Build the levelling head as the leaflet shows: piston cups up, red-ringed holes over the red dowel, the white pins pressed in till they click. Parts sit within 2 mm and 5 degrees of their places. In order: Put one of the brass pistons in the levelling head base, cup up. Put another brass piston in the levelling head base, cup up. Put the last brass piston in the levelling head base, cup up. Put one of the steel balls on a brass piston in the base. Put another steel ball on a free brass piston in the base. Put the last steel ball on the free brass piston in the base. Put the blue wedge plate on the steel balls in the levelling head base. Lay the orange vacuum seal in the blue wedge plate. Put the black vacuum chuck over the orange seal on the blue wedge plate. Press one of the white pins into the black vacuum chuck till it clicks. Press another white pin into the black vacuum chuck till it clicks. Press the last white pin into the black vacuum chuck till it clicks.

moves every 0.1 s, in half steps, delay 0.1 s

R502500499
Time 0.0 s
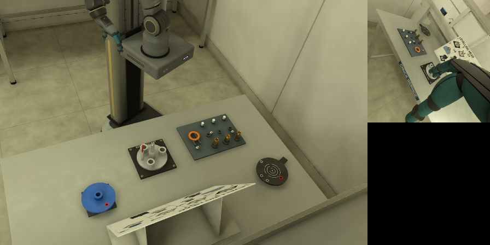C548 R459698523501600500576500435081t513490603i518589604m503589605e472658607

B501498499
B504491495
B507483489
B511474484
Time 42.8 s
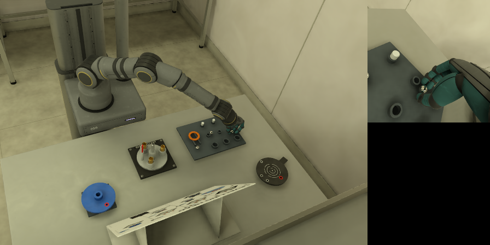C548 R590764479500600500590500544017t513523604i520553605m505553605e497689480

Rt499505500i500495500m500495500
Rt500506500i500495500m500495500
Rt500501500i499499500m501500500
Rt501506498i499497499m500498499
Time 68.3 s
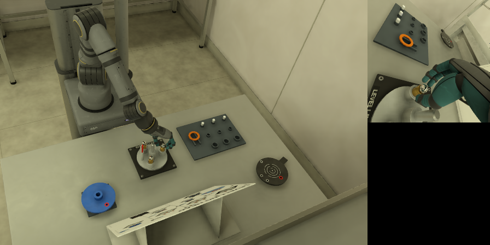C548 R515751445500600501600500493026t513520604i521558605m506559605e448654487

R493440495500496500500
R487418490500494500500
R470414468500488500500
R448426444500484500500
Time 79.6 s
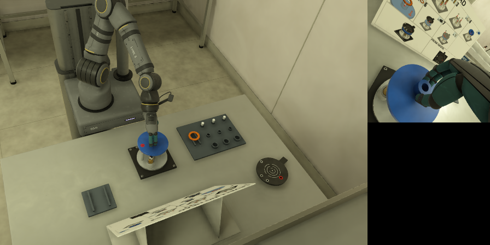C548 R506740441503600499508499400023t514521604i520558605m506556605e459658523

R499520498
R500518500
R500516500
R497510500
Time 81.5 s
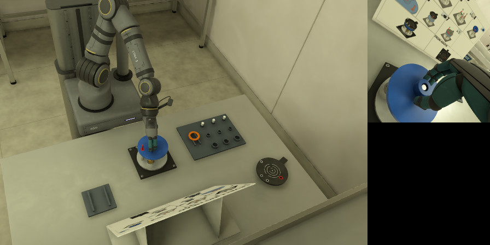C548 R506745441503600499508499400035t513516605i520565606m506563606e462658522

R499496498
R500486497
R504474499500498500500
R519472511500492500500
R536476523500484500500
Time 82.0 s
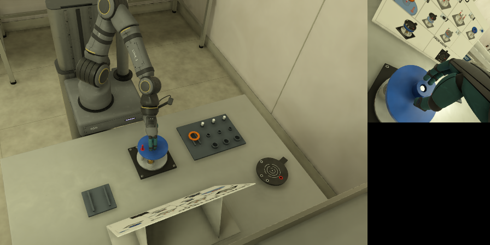C548 R506743441503600499508499400037t513515605i520564606m506564606e461658522

R544490529500472500500
R544502529500462500500
R539512527500456500500
R537516524500456500500
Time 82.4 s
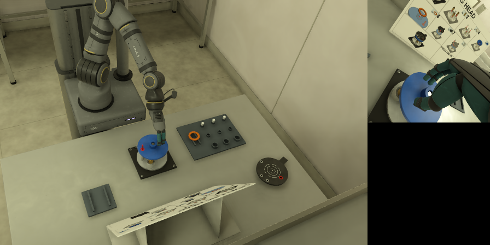C548 R514740446503600499526499404037t513515605i520564606m506564606e457656520

R534516524500456500500
R532518521500456500500
R530516519500454500500
R531516516500456500500
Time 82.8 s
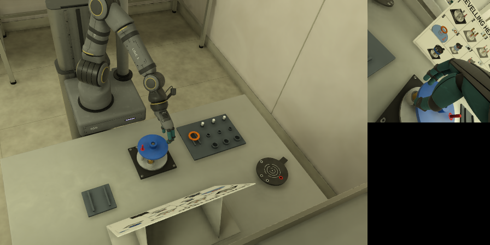C548 R520743450502600500549499413037t513515605i520564606m506564606e455654516

R531514516500456500500
R528514516500456500500
R522510515502462499500
R517508512502470499500e490498455
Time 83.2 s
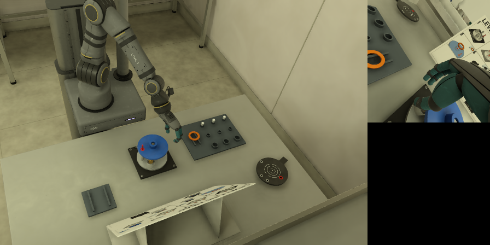C548 R525746454502600500573499432037t513515605i520564606m506564606e452652503

R514506512500476500500e497500474
R515506509500476500500e506500485
R516506510500474500500
R516508508500470500500
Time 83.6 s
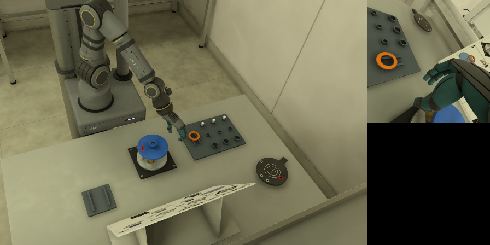C548 R528747456502600500582499443037t513515605i520564606m506564606e452652500

R517512512500466500500
R520514515501462502500
R525512519502458499500
R530510519502454499500
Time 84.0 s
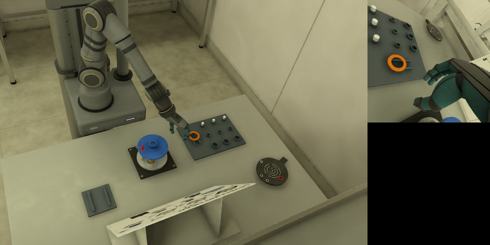C548 R531750458501600501592500460037t513515605i520564606m506564606e455653498

R532510518500454497500e544512504
R533510520499454498500e547514508
R533512522500454500500e551518513
R534514524500454500500e558522515
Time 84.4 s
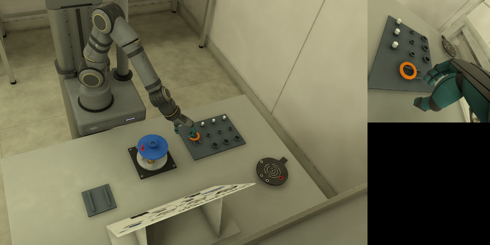C548 R536752462501600501599499487037t513515605i520564606m506564606e462655498

R537516524500456500500e562526517
R541520526500458500500e563530519
R538522526500462500500e559534517
R530524519500472500500e550532514
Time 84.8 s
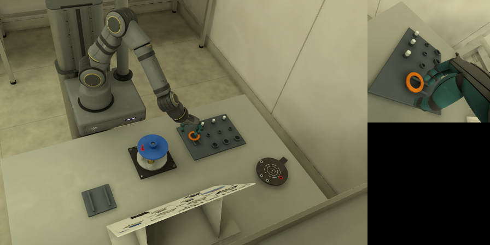C548 R543755467500600501599500515037t513515605i520564606m506564606e473659501

R520520512500482500500e536524510
R509512505
hold
hold
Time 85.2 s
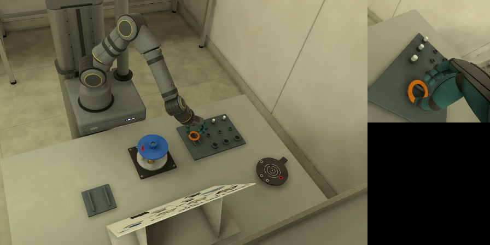C548 R547759470499600501596500528037t513515605i520564606m506564606e481664503

R499500498
hold
R500504497t500496500i500503500m500504500
R503512495t500491500i500509500m500509500e516512508
R503520495t500490500i500510500m500510500e526520513
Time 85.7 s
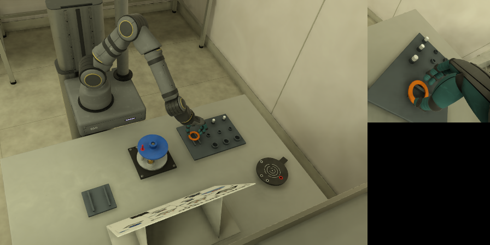C548 R548759470500600501596500528040t512513605i520565606m506566606e481664503

R503522495t500493500e527522515
R499520496e519516511
hold
hold
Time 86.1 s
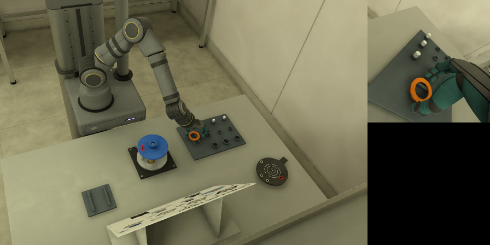C548 R548763469499600501596500528057t512505605i520574606m506574606e485668505

hold
Rt500501500m500498500
Rt500504500i500497500m500495500
hold
Rt500504500m500495500
Rt500504500i500497500m500495500
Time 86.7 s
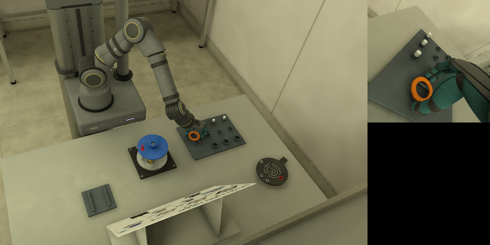C548 R548763469500600501596500528051t512508605i520572606m506570606e485668505

Rt500504500i500496500m500494500
Rt500504500m500494500
Rt500499500i500496500m500499500
Ri500495500
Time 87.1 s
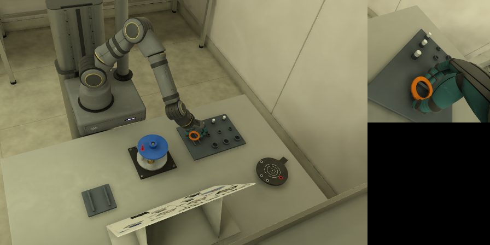C548 R548763469500600501596500528045t513510605i520569606m506566606e485668505

hold
Rt500501500i500499500m500498500
Rt500504499m500497499
R500498500e505504509
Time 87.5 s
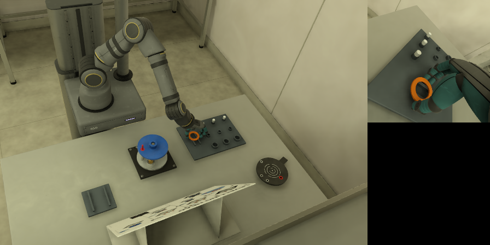C548 R548763469500600501596500528045t512508605i520566606m506565606e485668505

R499488498t501504500i500499499e502504516
R499474498e494496518
R483458488499502498500
R466446476500506500500t500503500
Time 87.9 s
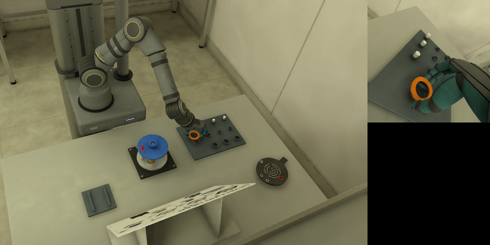C548 R548761469500600501596500528044t513509604i520566605m506564605e484667508

R439440459500512500500
R418438445502520499500
R405442435502524499500
R400446428502528499500
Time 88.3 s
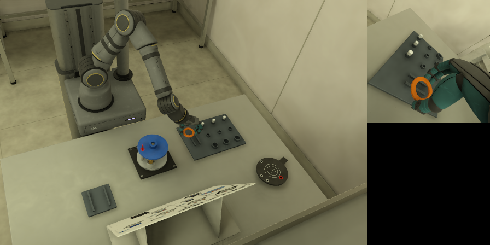C548 R539751463500600500598500522044t513509605i520566605m506564605e476661506

R401448426501528502500
R403446429500528500500e393464467
R407454433501526502500e388472461
R415468440501522502500e430484479
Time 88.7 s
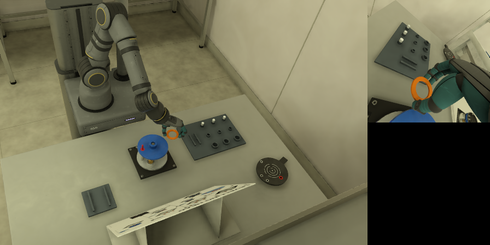C548 R522742450501600501600499505044t513509605i520566605m506564605e460654502

R430488450501514502500e471496492
R449502464500508503500
R467516478
R482522486
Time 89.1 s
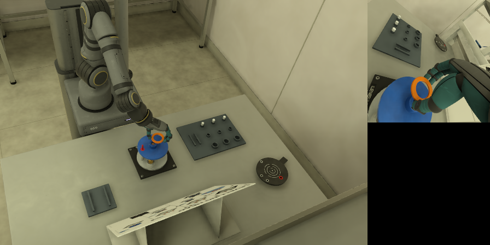C548 R509738442501600501600499495044t513509605i520566605m506564605e451652498

R492516493
R498508497
hold
hold
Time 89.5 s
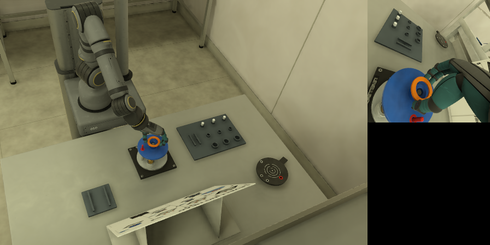C548 R507741440501600501600500494044t513509605i520566605m506564605e445652493

hold
R496500498496500498500t499505500m500498500
R493502498492500499500i500498501m500497500
R494506499t499506500
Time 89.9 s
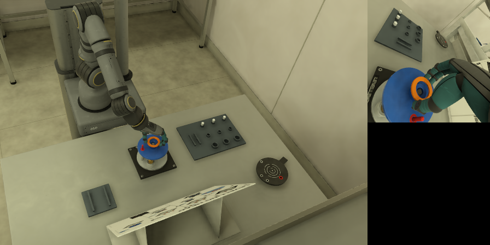C548 R506741440501600499600499494043t512510605i520566605m506565605e448652496

R496508501i500497500
R497506500
R496504501t501505499i499497499
R497502500
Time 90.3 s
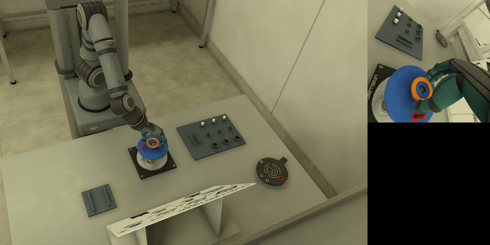C548 R506743440501600497600499494043t512510605i520566605m506564606e449652496

R496502498
R496502495
R498502494
R500504497
